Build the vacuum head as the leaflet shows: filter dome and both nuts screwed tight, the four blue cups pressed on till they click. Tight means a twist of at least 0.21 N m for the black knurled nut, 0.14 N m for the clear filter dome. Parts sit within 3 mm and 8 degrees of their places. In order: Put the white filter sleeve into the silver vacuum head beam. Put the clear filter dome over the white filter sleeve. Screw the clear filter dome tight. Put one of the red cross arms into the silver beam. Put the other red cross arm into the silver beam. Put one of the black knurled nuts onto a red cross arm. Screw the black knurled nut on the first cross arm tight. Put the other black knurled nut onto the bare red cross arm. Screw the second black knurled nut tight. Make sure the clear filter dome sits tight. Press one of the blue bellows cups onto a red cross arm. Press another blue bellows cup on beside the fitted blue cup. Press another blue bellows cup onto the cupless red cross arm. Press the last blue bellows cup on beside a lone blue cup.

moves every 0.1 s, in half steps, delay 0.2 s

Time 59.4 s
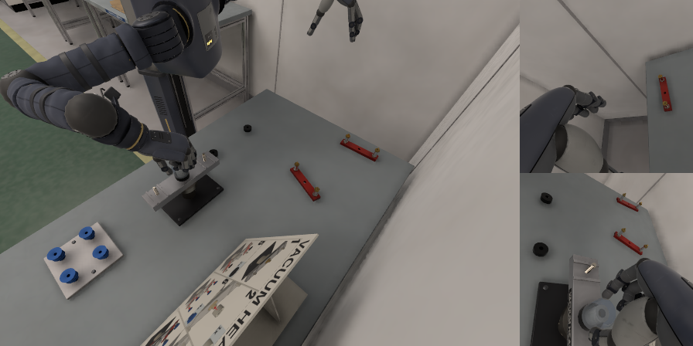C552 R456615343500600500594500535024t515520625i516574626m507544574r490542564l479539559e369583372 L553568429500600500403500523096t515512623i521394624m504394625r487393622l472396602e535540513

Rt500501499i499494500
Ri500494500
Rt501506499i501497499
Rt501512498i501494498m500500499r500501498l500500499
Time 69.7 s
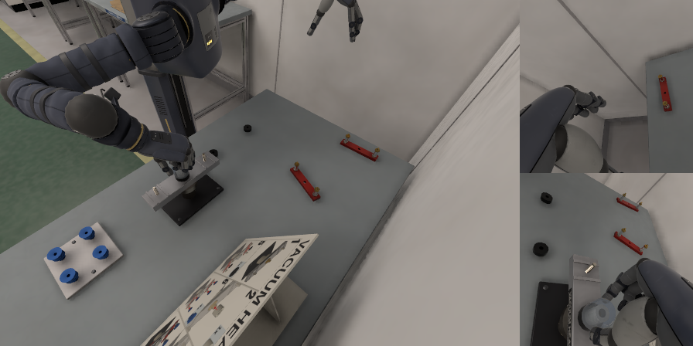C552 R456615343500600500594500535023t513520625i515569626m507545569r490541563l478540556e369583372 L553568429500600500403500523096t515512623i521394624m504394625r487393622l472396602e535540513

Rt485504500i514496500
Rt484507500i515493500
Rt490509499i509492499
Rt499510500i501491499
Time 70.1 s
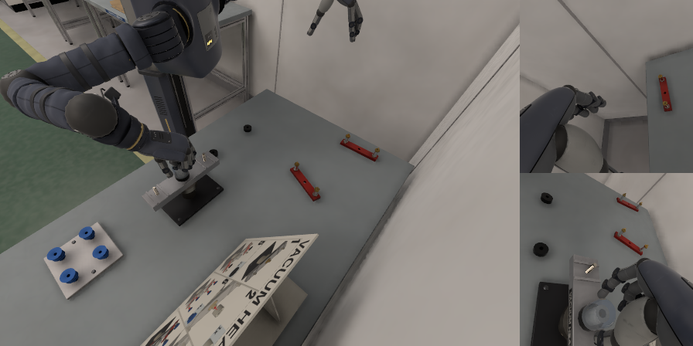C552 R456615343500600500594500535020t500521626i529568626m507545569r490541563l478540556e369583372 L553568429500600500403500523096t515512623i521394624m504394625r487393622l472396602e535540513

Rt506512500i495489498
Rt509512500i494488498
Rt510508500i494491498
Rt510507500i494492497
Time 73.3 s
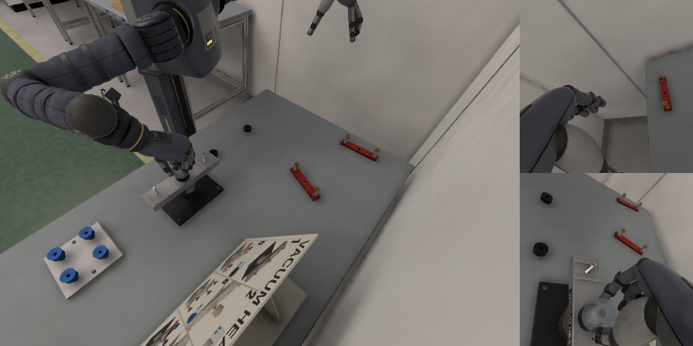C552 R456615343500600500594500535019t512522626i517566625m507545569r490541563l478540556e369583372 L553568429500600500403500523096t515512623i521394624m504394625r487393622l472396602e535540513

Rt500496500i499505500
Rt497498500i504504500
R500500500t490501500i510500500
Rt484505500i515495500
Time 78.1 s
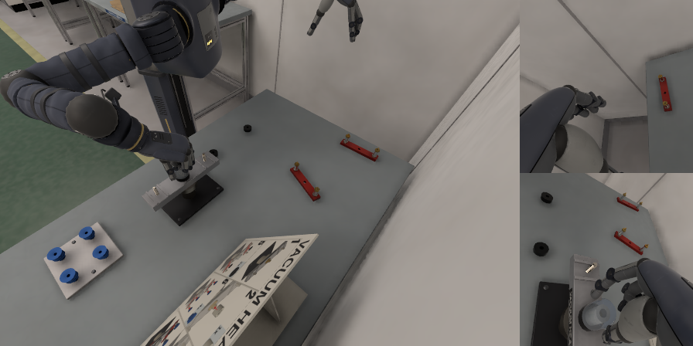C552 R456615343500600500594500535011t496528625i532562625m507545569r490541563l478540556e369583372 L553568429500600500403500523096t515512623i521394624m504394625r487393622l472396602e535540513

Ri494492497
Rt511507500i494492497
Rt511507499i493492497
Rt513507499i493492497
Rt515507499i492493497
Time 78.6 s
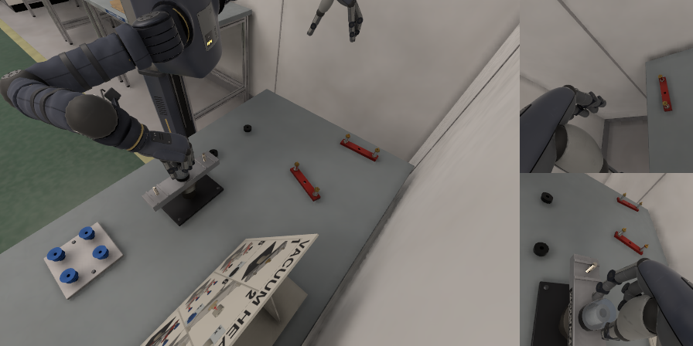C552 R456615343500600501594500535010t499528625i529562625m507545569r490541563l478540556e369583372 L553568429500600500403500523096t515512623i521394624m504394625r487393622l472396602e535540513

Rt515508499i492493497
Rt516509498i492492497
Rt516510498i494491497
Rt512498501i495502500
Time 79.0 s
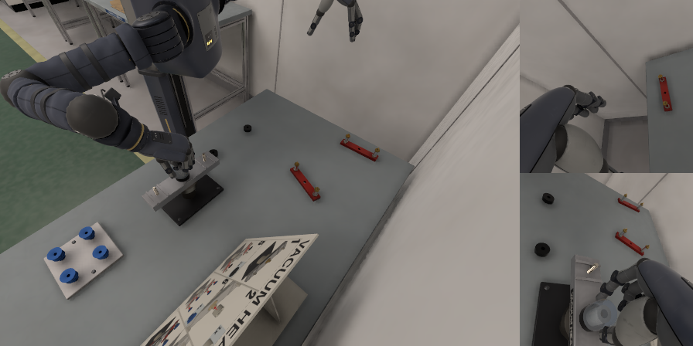C552 R456615344500600501594500535015t502525625i521565625m507545569r490541563l478540556e369583372 L553568429500600500403500523096t515512623i521394624m504394625r487393622l472396602e535540513

Rt510496501i497504500
Rt508494500i499506500
Rt502496500i502505500
Rt493500500i509501500
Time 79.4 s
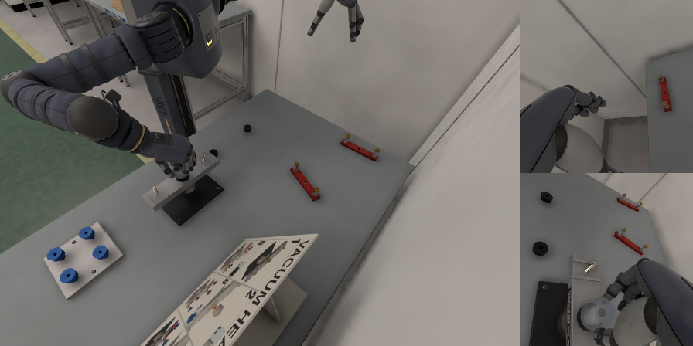C552 R456615343500600500594500535021t511520625i515568625m507545569r490541563l478540556e369583372 L553569428500600500403500523096t515512623i521394624m504394625r487393622l472396602e535540513

Rt485504500i514497500
Rt484508500i515493500
Rt490509500i509492500
Rt499510500i501491499
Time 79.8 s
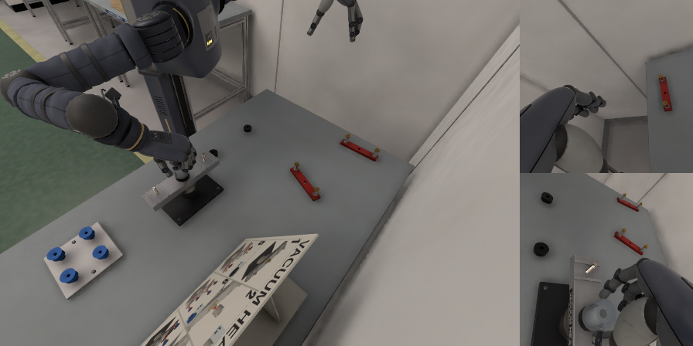C552 R456615343500600500594500535022t503520625i526569625m507545569r490541563l478540556e369583372 L553568429500600500403500523096t515512623i521394624m504394625r487393622l472396602e535540513

Rt507512500i495488498
Rt509512500i493488497
R500500500t511508500i495491497
Ri494491497
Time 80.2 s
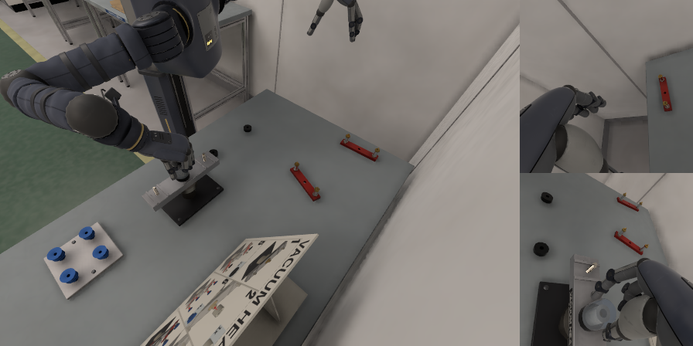C552 R456615343500600500594500535010t497529625i531562625m507545569r490541563l478540556e369583372 L553568429500600500403500523096t515512623i521394624m504394625r487393622l472396602e535540513

Rt511507500i493492497
Rt512506499i492492497
Rt514506499i492492497
Rt516506499i493492497
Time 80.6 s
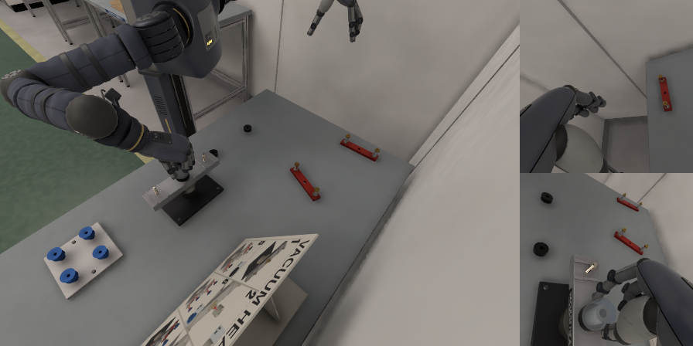C552 R456615343500600501594500535010t499528625i528563626m507545569r490541563l478540556e369583372 L553568429500600500403500523096t515512623i521394624m504394625r487393622l472396602e535540513

Rt517507499i493492497
Rt517508499i494492497
Rt517509499i495491497
Rt512505500i498493498
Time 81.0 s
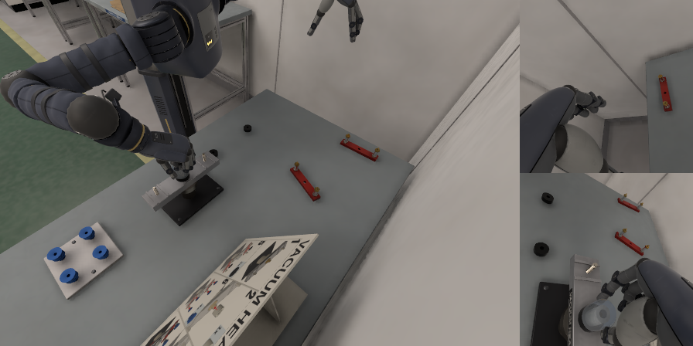C552 R456615343500600500594500535014t501526624i520565626m507545569r490541563l478540556e369584372 L554569429500600500403500523096t515512623i521394624m504394625r487393622l472396602e535540513

Rt511498501i499501500
Rt510492501i499507500
hold
hold
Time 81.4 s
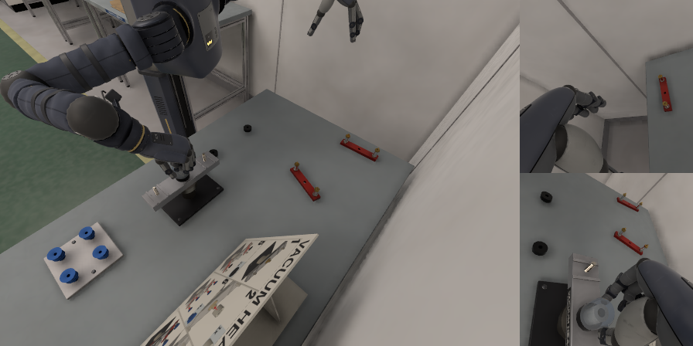C552 R456615343500600500594500535018t507523624i516567625m507545569r490541563l478540556e369583372 L554569429500600500403500523096t515512623i521394624m504394625r487393622l472396602e535540513

hold
hold
hold
Rt501501500i500501500m500499502r500500501
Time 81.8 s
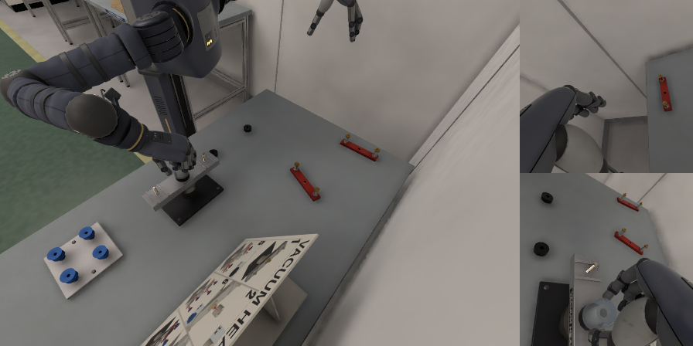C552 R456615343500600500594500535025t514518625i515572625m507545569r490541563l478540556e369583372 L553568429500600500403500523096t515512623i521394624m504394625r487393622l472396602e535540513

Rt501502500i500502500m499499505r500500502l500500502
hold
Rt500499500i500503500r500500502
Rt500498500m500500501l501500501
R500500500l501500501
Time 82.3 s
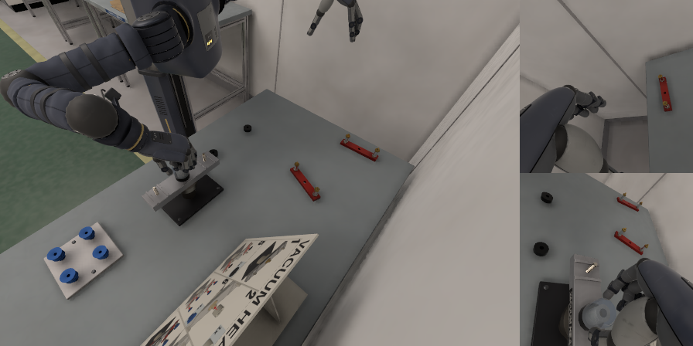C552 R456615343500600500594500535026t515518625i515575625m506544574r490541565l478540558e369583372 L553568429500600500403500523096t515512623i521394624m504394625r487393622l472396602e535540513

R500502500
Rl500499501
hold
R500502502
hold
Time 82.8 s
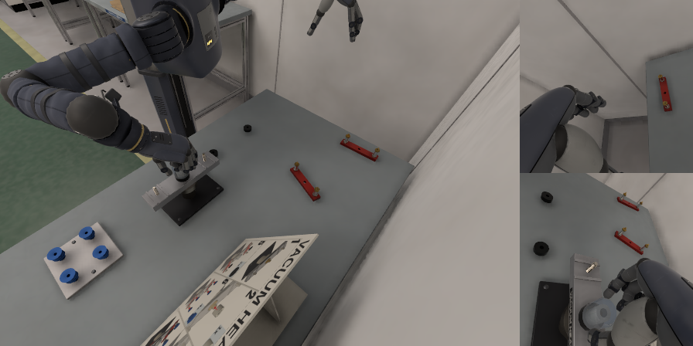C552 R456616343500600500594500535027t514517625i515576625m506544574r490541566l479539559e369583372 L553568429500600500403500523096t515512623i521394624m504394625r487393622l472396602e535540513

hold
R500500500
hold
R500502500
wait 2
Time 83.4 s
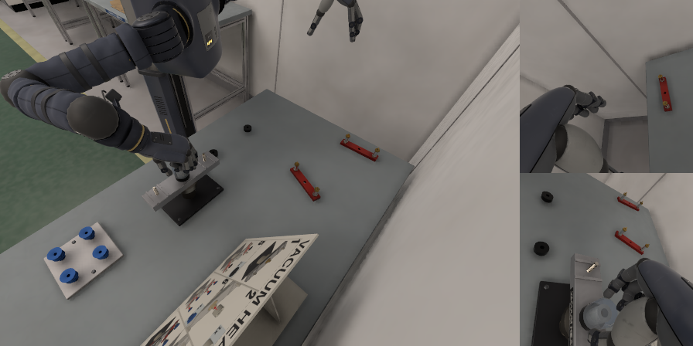C552 R456616343500600500594500535027t514517625i515576625m506544574r490541566l478539559e369584372 L553568429500600500403500523096t515512623i521394624m504394625r487393622l472396602e535540513

R500500500
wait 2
R500498500
R500496500
R500496502
R500496502
R500496500
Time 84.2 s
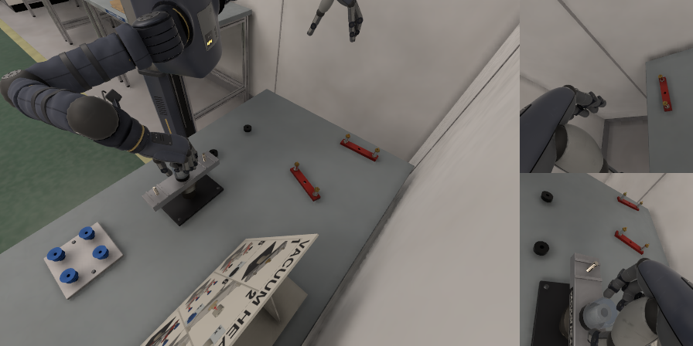C552 R456616343500600500594500535027t514517625i515576625m506544574r490541566l478539559e369583372 L553568429500600500403500523096t515512623i521394624m504394625r487393622l472396602e535540513

hold
R500498500
hold
hold
